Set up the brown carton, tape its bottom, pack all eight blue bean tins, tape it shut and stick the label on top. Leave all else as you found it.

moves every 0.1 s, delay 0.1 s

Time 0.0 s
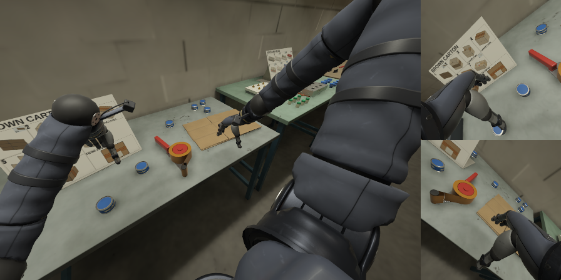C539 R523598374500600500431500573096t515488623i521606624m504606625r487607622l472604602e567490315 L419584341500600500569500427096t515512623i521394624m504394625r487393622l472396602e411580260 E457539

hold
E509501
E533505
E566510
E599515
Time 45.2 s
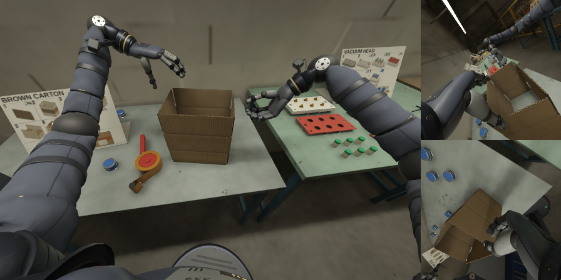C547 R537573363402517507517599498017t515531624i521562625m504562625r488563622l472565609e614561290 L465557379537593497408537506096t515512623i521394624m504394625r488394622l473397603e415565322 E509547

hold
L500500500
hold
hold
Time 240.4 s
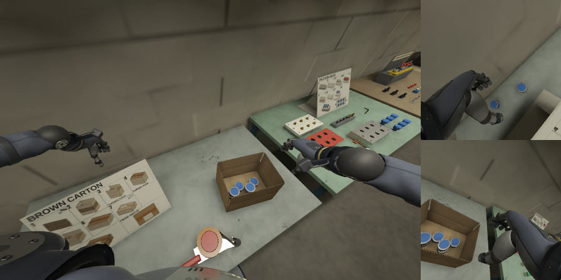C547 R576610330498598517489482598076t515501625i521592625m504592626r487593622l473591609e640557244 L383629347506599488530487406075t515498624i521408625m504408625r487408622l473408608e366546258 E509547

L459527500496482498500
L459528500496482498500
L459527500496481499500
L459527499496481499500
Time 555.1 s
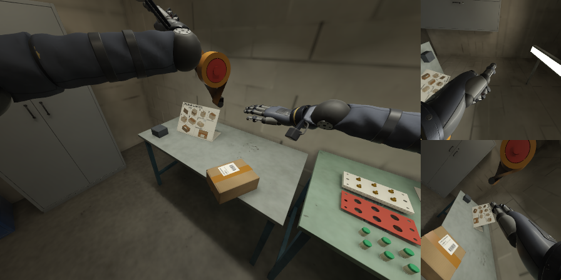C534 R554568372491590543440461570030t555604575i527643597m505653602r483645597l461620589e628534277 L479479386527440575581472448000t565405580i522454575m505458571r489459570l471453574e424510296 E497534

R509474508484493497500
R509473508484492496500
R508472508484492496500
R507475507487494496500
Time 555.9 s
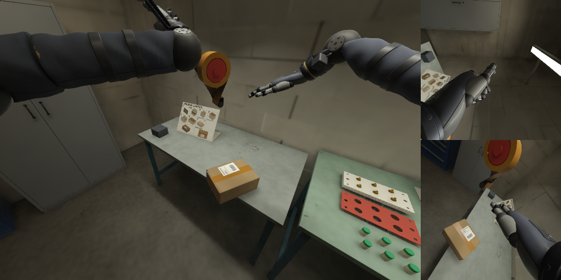C534 R561549377496600504425494565030t555604575i527643597m505653602r483645597l461620589e612525292 L479479386527441576581471448000t565405580i522454575m505458571r489459570l471453574e424510296 E497534

hold
R500499499
hold
hold
L499499499
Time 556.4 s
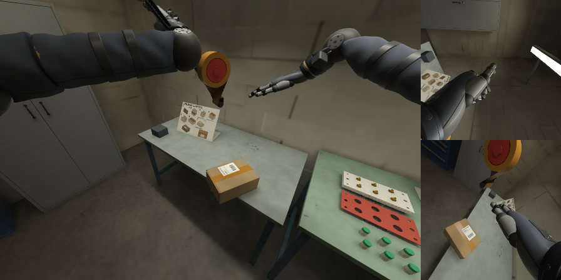C534 R561548377496600503425495565030t555604575i527643597m505653602r483645597l461620589e612525292 L479479386527441576581472448000t565405580i522454575m505458571r489459570l471453574e423510296 E497534

hold
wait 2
R500500499 L499499500
R500503499e500501499 L500502500e501503500
R500507499e500505499 L500506499e501506500
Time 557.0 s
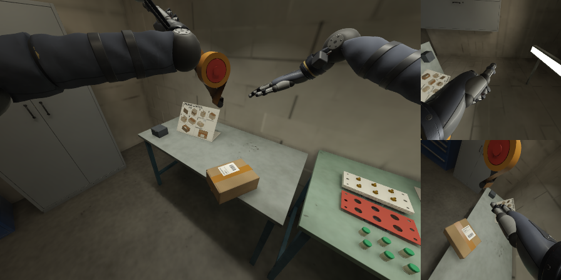C534 R561549377496600503425495565030t555604575i527643597m505653602r483645597l461620589e612525292 L479479386527440576581472448000t565405580i522454575m505458571r489459570l471453574e423510296 E497534

R500510499e500510499 L500509499i500501496e501510500
R500513500e500514500 L500511499e500514500
R500517500e500517500 L500515500e501517500
R500520499e500519500 L500519500e500519500
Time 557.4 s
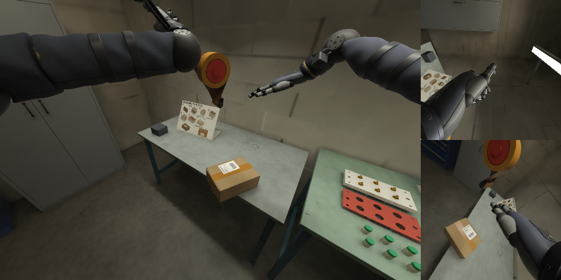C534 R561549377496600503425495565030t555604575i527643597m505653602r483645597l461620589e612524292 L479479386528441576581472448000t565405580i522454574m505458571r489459570l471453574e423510296 E497534

R500522499e501521499 L500522499e500521501
R500523499e502522499 L500523499e499522501
R500521499e501521500 L500520499e500521500
R500520499e500520500 L500519499e500520500
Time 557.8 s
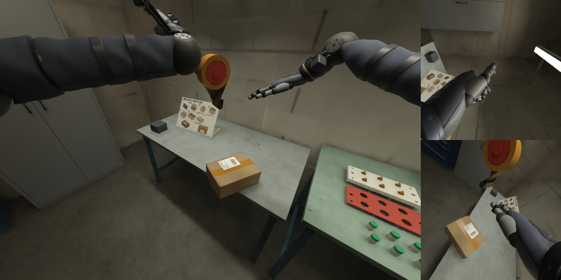C534 R561550377496600503425495565030t555604575i527643597m505653602r483645597l461620589e612524292 L479481386528441576581472448000t565405580i522454574m505458571r489459570l471453574e423510296 E497534

R499519499e500520500 L500518499e500520500
R499519499e500520500 L500518499e500520500
R500519499e500520500 L499518499e500520500
R500518499e500519500 L500518499e501520500
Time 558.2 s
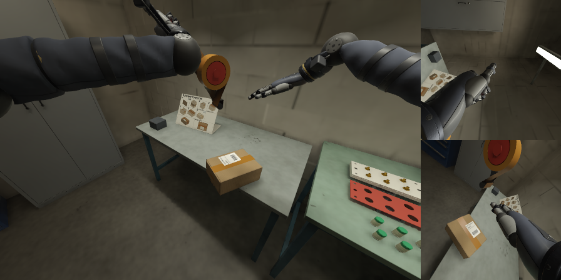C534 R561550377496600503425495565030t555604575i527643597m505653602r483645597l461620589e612524292 L479481386528441576581472448000t565405580i522454574m505458571r489459570l471453574e423510297 E497534

R500519499e500520500 L500518499e501520500
R500519500e500520500 L500518499e501520500
R500519500e500520500 L500517499e501520500
R500520499e500520499 L500519500e501520500
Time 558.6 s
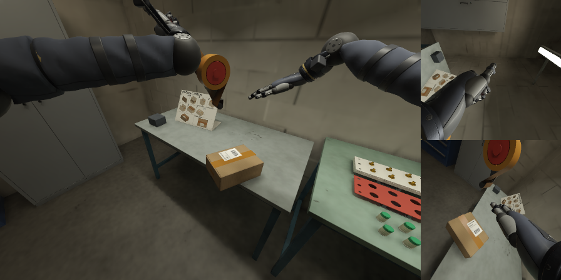C534 R561550377496600503425495566030t555604575i527643597m505653602r483645597l461620589e612524292 L479481386527441576581472448000t565405580i522454574m505458571r489459570l471453574e423510296 E497534

R500520499e500521499 L500519500e501521500
R500521499e501521499 L500520499e500522500
R499520499e500521500 L500520499e500521500
R500519499e500521500 L500519499e500521500
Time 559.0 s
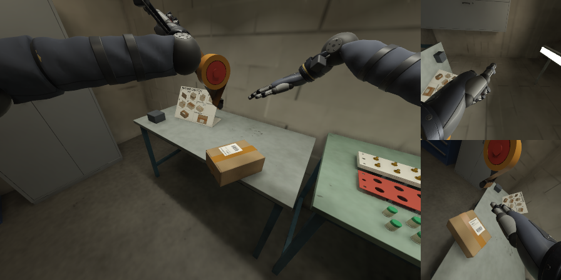C534 R561551377496600503425495565030t555604575i527643597m505653602r483645597l461620589e612524292 L479481386528441576581472448000t565405580i522454574m505458571r489459570l471453574e423510296 E497534

R500519499e500520500 L500518499e501520500
R500519499e500520500 L500518499e501520500
R500519499e500520500 L500518499e501520500
R500521500e501521500 L500520499e500521500
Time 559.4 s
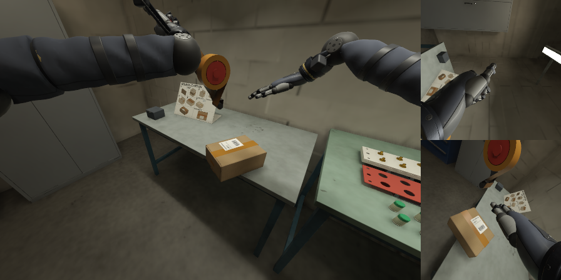C534 R561550377496600503425495565030t555604575i527643597m505653602r483645597l461620589e612524292 L479480386527441576581472448000t565405580i522454574m505458571r489459570l471453574e423510296 E497534

R500519500e500520500 L500518499e501520500
R500520499e500520499 L500519500e501521500
R499521499e501521499 L500520500e501522500
R500520499e501521500 L500520499e500521500
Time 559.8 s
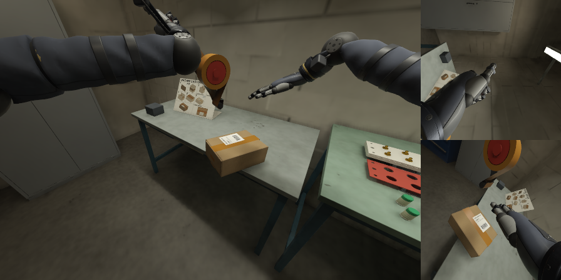C534 R561550377496600503425495565030t555604575i527643597m505653602r483645597l461620589e612524292 L479480386528441576581472448000t565405580i522454574m505458571r489459570l471453574e423510296 E497534

R500518500e500520500 L500518499e500520500
R500520499e500520499 L500518499e500520500
R500519499e500520499 L500518499e501520500
R500519499e500520499 L500518500e501520500
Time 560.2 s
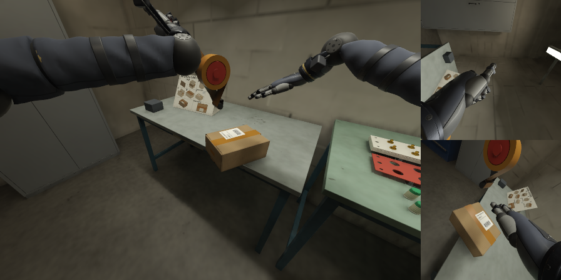C534 R561550377496600503425495565030t555604575i527643597m505653602r483645597l461620589e612524292 L479481386528441576581472448000t565405580i522454574m505458571r489459570l471453574e423510297 E497534

R500519499e500520500 L500518500e501520500
R500521499e501521500 L500519499e500521500
R500520500e500520500 L500519499e500520500
R500519500e500520500 L500519499e500520500
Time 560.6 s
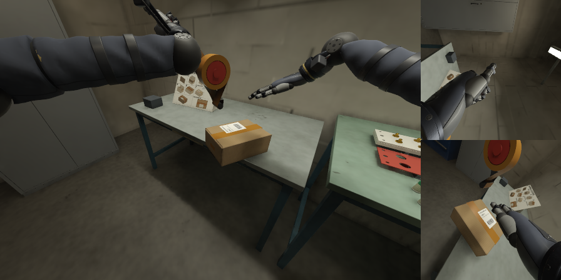C534 R561550377496600503425495565030t555604575i527643597m505653602r483645597l461620589e612524292 L479480386528441576581472448000t565405580i522454574m505458571r489459570l471453574e423510296 E497534

R499518499e500520500 L500518499e500520500
R500519499e500520499 L500518499e500520500
R500520499e500520499 L499518500e500520500
R500519500e500520500 L500518500e501520500
